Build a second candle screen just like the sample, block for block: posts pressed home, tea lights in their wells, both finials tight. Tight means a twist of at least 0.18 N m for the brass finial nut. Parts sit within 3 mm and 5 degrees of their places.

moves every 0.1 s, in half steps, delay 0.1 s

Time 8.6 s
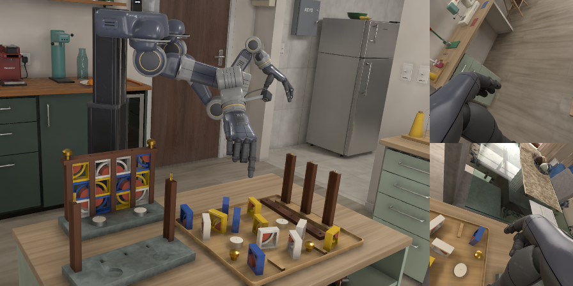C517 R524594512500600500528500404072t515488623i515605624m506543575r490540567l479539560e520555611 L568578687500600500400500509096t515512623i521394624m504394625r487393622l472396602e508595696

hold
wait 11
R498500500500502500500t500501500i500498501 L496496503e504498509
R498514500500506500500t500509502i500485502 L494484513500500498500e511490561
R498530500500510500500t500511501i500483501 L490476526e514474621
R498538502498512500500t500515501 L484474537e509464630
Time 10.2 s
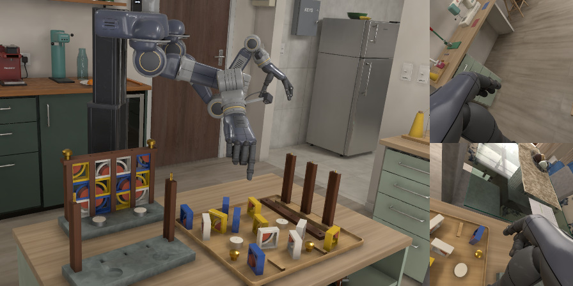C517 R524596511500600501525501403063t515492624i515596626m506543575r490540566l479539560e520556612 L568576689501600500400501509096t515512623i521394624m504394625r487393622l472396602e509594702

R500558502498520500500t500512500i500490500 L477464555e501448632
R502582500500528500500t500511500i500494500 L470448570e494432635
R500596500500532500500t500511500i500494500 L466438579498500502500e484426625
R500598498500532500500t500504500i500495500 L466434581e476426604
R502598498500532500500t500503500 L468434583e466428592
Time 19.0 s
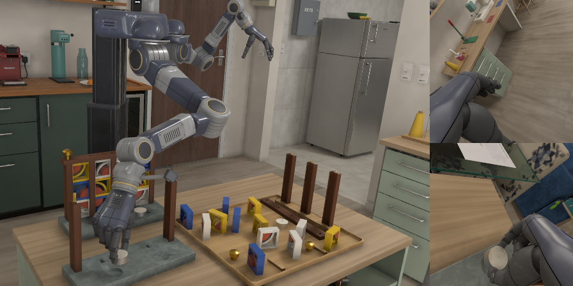C517 R453635463500600500477500403020t515523624i515571625m506545563r490541557l479539553e501573551 L550542732500600500400500509096t515512623i521394624m504394625r487393622l472396602e488552766

R494522499
hold
hold
R498500502
hold
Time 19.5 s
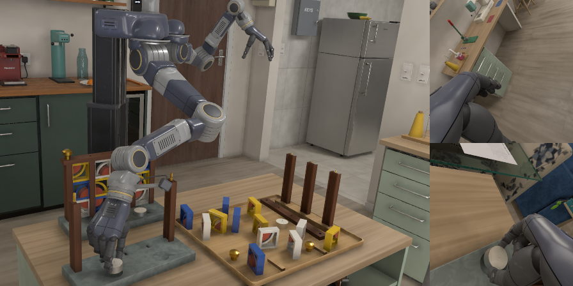C517 R452639462500600500478500403020t515523624i515571625m506545563r490541557l479539553e498575550 L550542733500600500400500509096t515512623i521394624m504394625r487393622l472396602e488552766

R498504502
R498506502
R499508504
R497510505
R497512505
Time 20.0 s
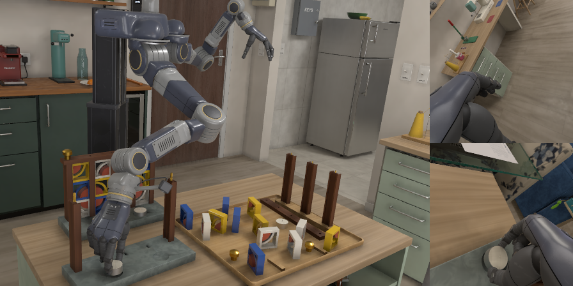C517 R451641463500600500478500403020t515523624i515571625m506545563r490541557l479539553e498577551 L550542733500600500400500509096t515512623i521394624m504394625r487393622l472396602e488552766

R498510502
R500508500
R500508500
R498508500
hold
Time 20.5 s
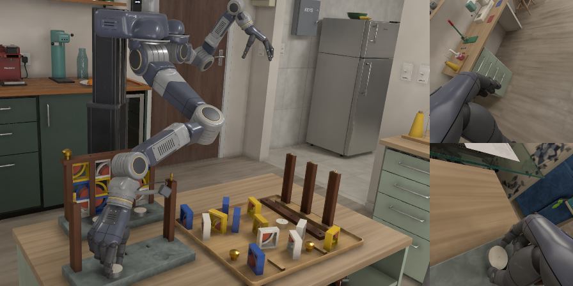C517 R452643463500600500478500403020t515523624i515570625m506545563r490541557l479539553e497578551 L550542733500600500400500509096t515512623i521394624m504394625r487393622l472396602e488552766

R498500500
hold
R498500500
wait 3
Rt501506499i501494499l500499501
Rt500501500i500499500l500500501
Rt500499500i500501500l500501500
Rt500497500i500502500l500501500
Rt500496500i500503500
Rt500493500i500506500m500500502r500499501
Rt500493500i500508500m500499506r500500503l501500502
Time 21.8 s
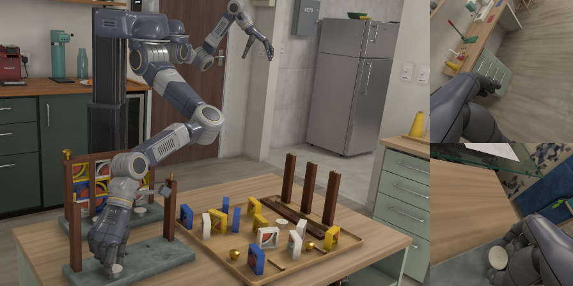C517 R452643463500600500478500403023t515520624i515573625m506545563r490542557l478540553e497578551 L550542733500600500400500509096t515512623i521394624m504394625r487393622l472396602e488552766

Rt500493500i500509500r500499503
Rt500498500i500506500m500500506r500501505l500500502
Ri500501500m500500506r500499505l500500502
Rt500501500i500499500
Rt500503500r500499504l501500504
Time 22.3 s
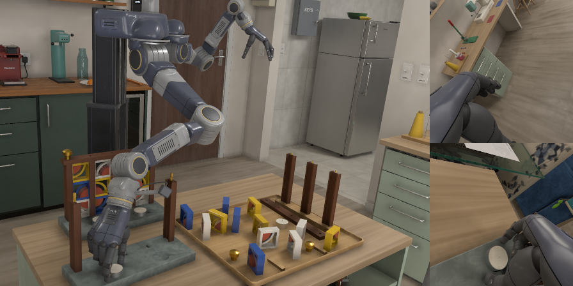C517 R452644463500600500478500403035t515513624i515582625m506544572r490541563l478539556e497578551 L550542733500600500400500509096t515512623i521394624m504394625r487393622l472396602e488552766

R498490500t500507500i500495500r500500501l501500502
R498468500t500510499i500491499m500500497r500501498l501501499
R502448502t500499500i500499500m500500501r500500501l500500501
R507434505
R518432511502498500500r500500502l500500502e527468505
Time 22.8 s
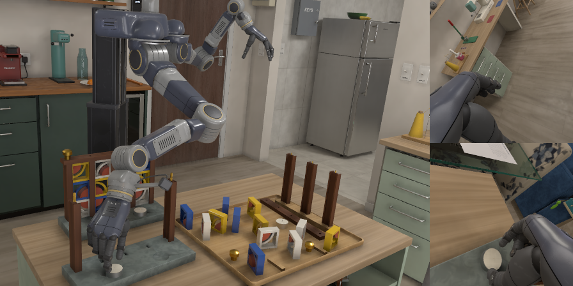C517 R452637463500600500478500403023t515521624i515575625m506544572r490541564l479540558e499576551 L550542732500600500400500509096t515512623i521394624m504394625r487393622l472396602e488552766

R538438518502496500500l500500501e536468518
R557450524500494500500i500501500e541474535
R575470531500494500500
R586490537500494500500
R593502540502492500500
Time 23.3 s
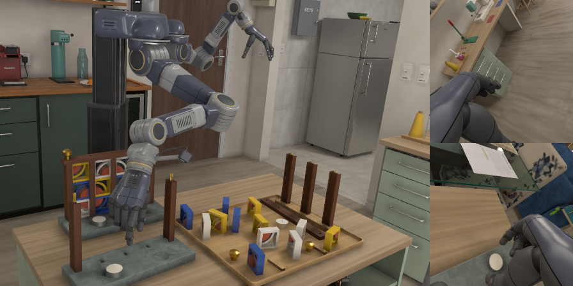C517 R467623470500600500482500402032t515515624i515579625m506544574r490541566l478539560e511569563 L550542733500600500400500509096t515512623i521394624m504394625r487393622l472396602e488552766

R595508542502492500500e532496574
R595510544500494500500e528494574
R593510544500494500500e523494573
R592510546502492500500
R592508548502492498500
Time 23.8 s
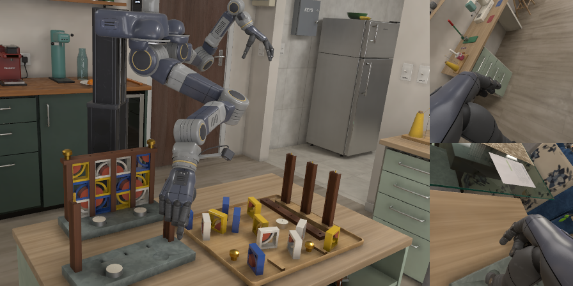C517 R494625482499600500489500401032t515515624i515579625m506544574r490541566l478539560e517569584 L550542733500600500400500509096t515512623i521394624m504394625r487393622l472396602e488552766

R589508553500492498500
R586508558500492500500e505494570
R584508560500492500500e502490567
R582508562502492500500
R579508565502492500500
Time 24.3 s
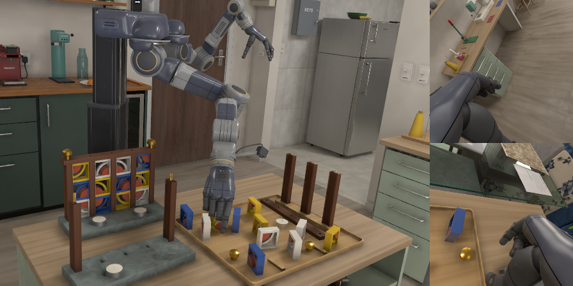C517 R516627497500600500496500400032t515515624i515579625m506544574r490541566l478539560e518568600 L550542733500600500400500509096t515512623i521394624m504394625r487393622l472396602e488552766

R577508567500492500500
R574510572500492500500
R572510574502494500500e485498553
R570508575502494500500e485496550
R568508575500492500500e480502546
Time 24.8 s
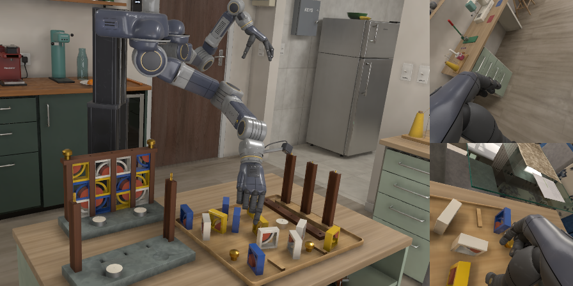C517 R539630519500600500503500400032t515515624i515579625m506544574r490541566l478539560e513568620 L550542733500600500400500509096t515512623i521394624m504394625r487393622l472396602e488552766

R567510577500492500500e479504542
R567510577502492500500
R565514576502492500500
R554524561500494500500
R533536535
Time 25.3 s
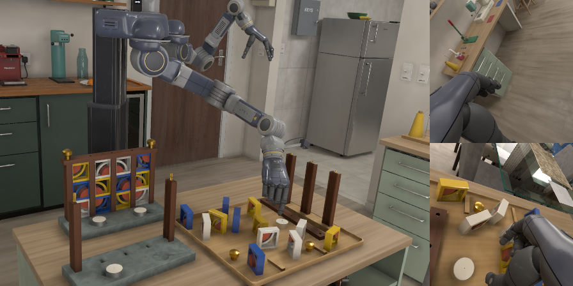C517 R558633541500600500510500401032t515515624i515579625m506544574r490541566l478539560e507571629 L550542733500600500400500509096t515512623i521394624m504394625r487393622l472396602e488552766

R513536514
R502518502
R500504498
Re504492499
hold
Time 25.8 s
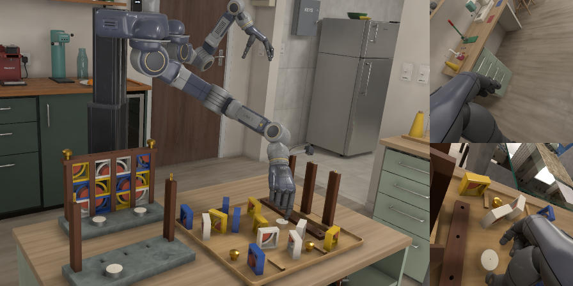C517 R561639544499600500511500401032t515515624i515579625m506544574r490541566l478539560e506573628 L550542733500600500400500509096t515512623i521394624m504394625r487393622l472396602e488552766

hold
R497520496502498498500
R499536494
R497536494
R497528496
